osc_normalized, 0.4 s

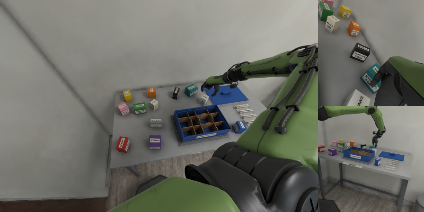R 459 -538 107, 0 0 -100, 90 44 0, 36, tips 15 12 124, 15 81 125, 6 44 75, -10 40 66. Base. Head -25 52. Camera 118 -32 635, 56 -26 -79, -42 -91 0

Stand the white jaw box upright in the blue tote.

[-0.003, 0.002, -0.170, 0.000, 0.000, 0.000, 0.26, 0.000, 0.000, 0.000, 0.000, 0.000, 0.000, 0.000, 0.000, 0.000, 0.000, 0.000, 0.000, 0.000, 0.000, 0.000, 0.000, 0.000]
